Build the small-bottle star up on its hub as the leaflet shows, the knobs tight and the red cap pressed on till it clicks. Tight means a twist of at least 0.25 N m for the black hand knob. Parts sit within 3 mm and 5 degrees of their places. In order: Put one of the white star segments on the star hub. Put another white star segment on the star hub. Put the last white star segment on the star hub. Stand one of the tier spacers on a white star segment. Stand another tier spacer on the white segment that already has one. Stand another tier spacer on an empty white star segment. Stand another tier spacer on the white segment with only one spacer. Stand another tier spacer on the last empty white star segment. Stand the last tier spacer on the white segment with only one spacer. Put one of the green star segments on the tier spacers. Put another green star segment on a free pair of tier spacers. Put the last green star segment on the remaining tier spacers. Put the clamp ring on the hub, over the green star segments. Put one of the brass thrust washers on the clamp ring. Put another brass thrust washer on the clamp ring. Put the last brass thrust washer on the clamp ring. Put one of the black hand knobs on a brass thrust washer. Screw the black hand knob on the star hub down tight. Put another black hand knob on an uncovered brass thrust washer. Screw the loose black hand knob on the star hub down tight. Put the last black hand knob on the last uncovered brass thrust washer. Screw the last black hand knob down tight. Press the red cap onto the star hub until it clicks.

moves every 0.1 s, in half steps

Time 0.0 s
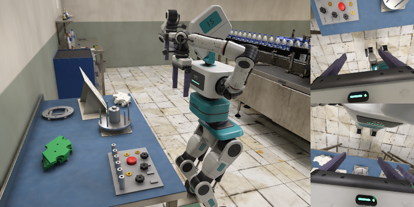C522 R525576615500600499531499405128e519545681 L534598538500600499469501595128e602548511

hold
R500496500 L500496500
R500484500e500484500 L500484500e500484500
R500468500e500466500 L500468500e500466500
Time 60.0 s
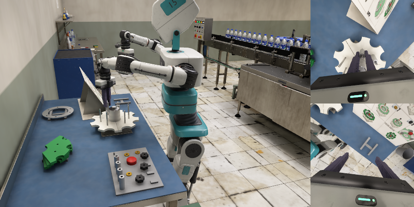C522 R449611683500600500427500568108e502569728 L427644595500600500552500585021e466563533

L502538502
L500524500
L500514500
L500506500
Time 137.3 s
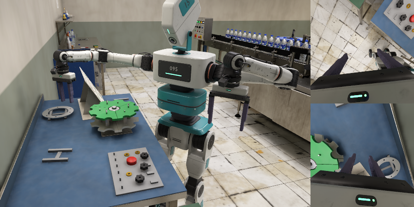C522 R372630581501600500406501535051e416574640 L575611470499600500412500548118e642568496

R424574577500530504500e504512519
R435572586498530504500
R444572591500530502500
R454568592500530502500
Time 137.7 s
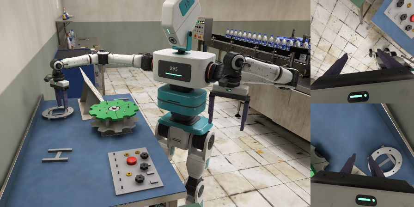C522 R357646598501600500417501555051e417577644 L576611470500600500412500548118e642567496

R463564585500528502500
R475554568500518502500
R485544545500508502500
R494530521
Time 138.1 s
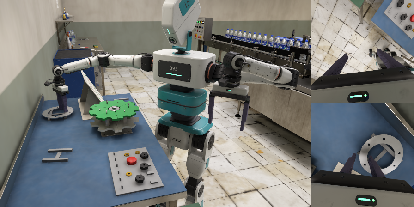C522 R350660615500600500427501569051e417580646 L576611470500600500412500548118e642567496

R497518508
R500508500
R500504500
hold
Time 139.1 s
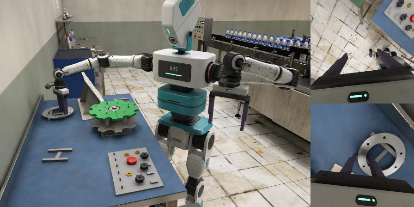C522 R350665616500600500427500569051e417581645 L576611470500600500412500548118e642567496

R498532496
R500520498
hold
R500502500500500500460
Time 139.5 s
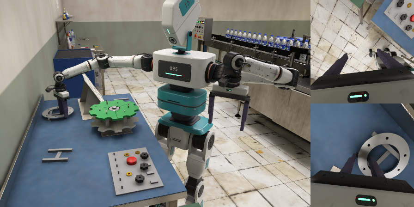C522 R350669616500600500427500569051e417583644 L576611470500600500412500548118e642567496

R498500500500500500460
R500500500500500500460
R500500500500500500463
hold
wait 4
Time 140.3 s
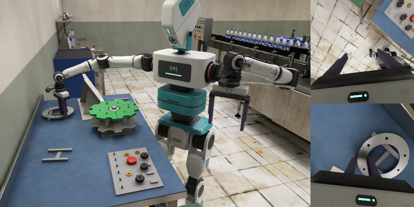C522 R350669616500600500427500569035e417583644 L576611470500600500412500548118e642567496

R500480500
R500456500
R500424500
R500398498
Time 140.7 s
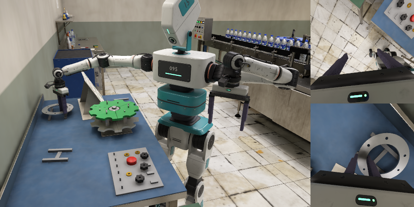C522 R350660616500600500427500569036e417580646 L576611470500600500412500548118e642567496

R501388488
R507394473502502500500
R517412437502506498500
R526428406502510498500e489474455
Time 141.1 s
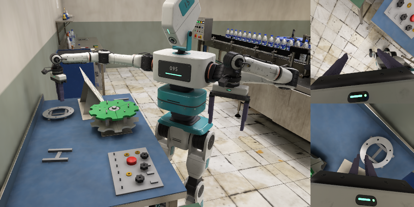C522 R351638609500600500429500570009e417576645 L576611470500600500412500548118e642567496

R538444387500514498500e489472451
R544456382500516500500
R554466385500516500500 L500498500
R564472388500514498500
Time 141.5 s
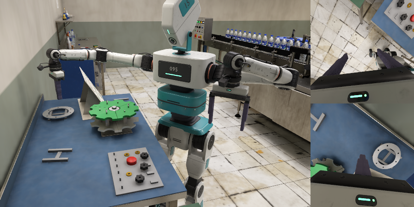C522 R360627584499600500437500578000e415571635 L576611470500600500412500548118e642568496

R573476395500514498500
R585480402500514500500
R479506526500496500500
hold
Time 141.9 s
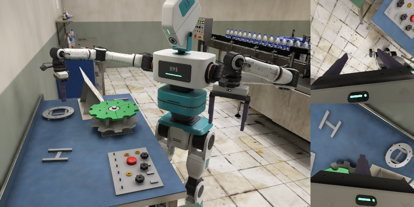C522 R373623566499600501442499582000e414569629 L576611469500600500412500548118e642568496

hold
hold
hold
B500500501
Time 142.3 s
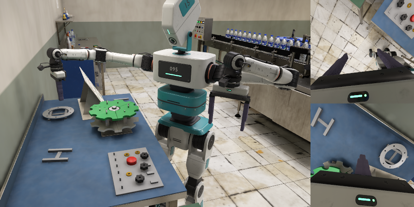C522 R366625575500600501440499580000e414570631 L576611469500600500412500548118e642568496

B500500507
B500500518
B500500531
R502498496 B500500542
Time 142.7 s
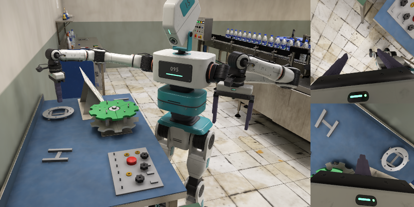C522 R367625566500600500436500577000e413570624 L582611471500600500410500544118e647568501

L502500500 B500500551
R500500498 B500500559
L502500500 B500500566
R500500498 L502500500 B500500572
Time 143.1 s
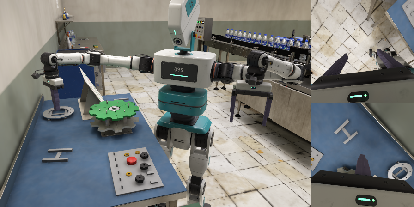C522 R375625535500600501423500564000e410570599 L604611479500600500404500527118e662568520

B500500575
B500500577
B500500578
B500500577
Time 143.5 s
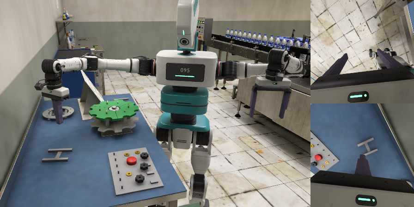C522 R395625496500600501411500545000e414570567 L630611496500600500400500504118e677568548

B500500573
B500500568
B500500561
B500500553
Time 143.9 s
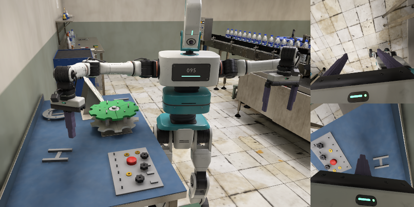C522 R419625466500600501403499525000e423570540 L650611515500600500401500483118e685568576

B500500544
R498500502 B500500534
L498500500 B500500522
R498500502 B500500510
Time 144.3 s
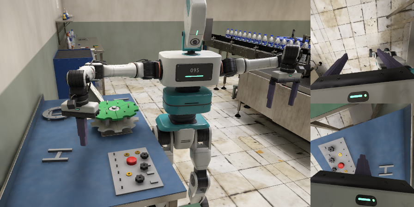C522 R434625454499600501401499515000e430570527 L658611526500600500404500473118e686568591

R498500502 L498500498 B495500502
L498500498 B484500500
B469500500
B456500501
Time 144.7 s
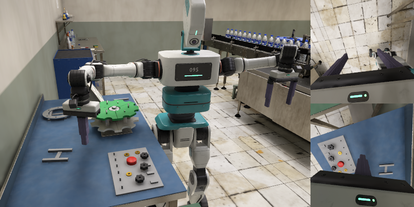C522 R433626459499600501401499514000e429570533 L657612532500600501404500472118e685568598

B447500501
B442500501
B440500501
B443500501
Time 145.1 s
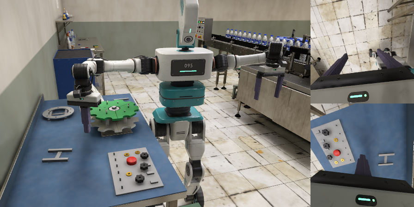C522 R429625484500600500401500514000e424570557 L652611557500600500404500472118e680568622

B449500500
B459500500
B472500500
R500502496 B487500500
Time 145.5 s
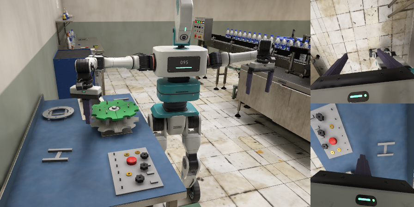C522 R425625502500600500401500514000e421570576 L649611576500600500404500472118e677568641

B498500495
B503500482
B503500466
R496500504 L498498500 B502500451
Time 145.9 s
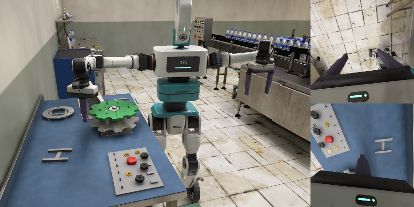C522 R418625508499600500402499519000e417570582 L645611570500600500403500477118e676568634

R495500506 L496498500 B501500440
B502500433
R498500500 B502499431
B502499433
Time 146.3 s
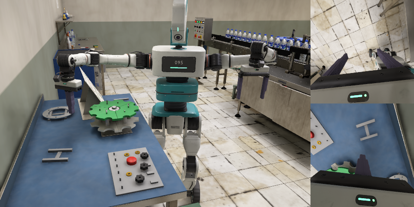C522 R396625530500600500407499535000e407570606 L630611552500600500400500494118e671567606

B502500438
B502500448
B502500461
R502500498 L502500500 B501500476
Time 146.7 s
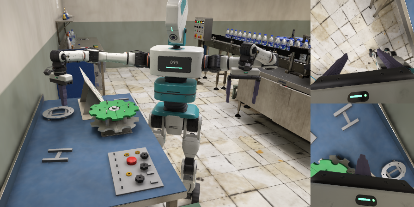C522 R377625556500600500414500551000e402570627 L612611537500600500401500511118e663567584

R502500498 L502500500
R504500496 L504500500
hold
L500500500
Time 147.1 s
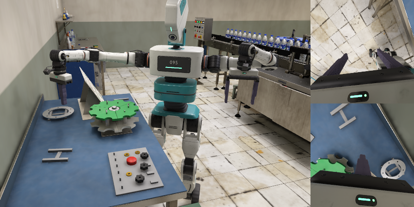C522 R376625559500600500415500553000e402570628 L610611535500600500401500514118e662568582

hold
hold
hold
R485510525500498500540
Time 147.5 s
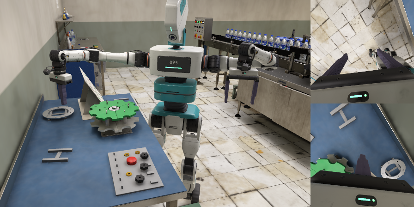C522 R376625560500600500416500554000e402570629 L610611535500600500401500514118e662568582

R469520551500496500540
R454532580500494500540
R443540599500494500540
R436546610500494500540
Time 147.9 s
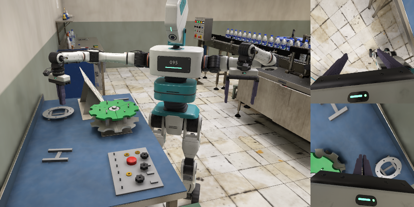C522 R366632576499600500414499550015e399574642 L610611535500600500401500514118e662568582

R434548610500494498540
R434548610500494498540
R434550610500494500537
R434552612500494502500
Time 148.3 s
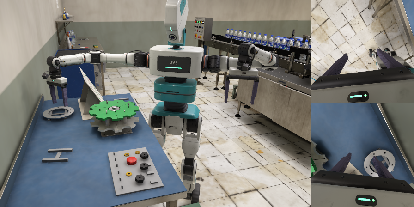C522 R352643600500600500411500546092e400579657 L610611535500600500401500514118e662568582

R436554610500494500500
R439556604500494500500
R442556596500494502500
R454552576500494502500
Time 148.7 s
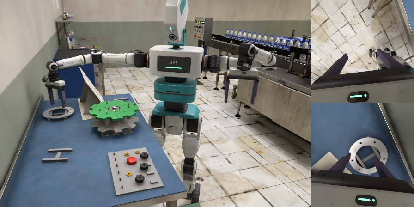C522 R341653620501600500409501542092e401580664 L610611535500600500401500514118e662568582

R469544551
R483532524
R495522508
R500512500
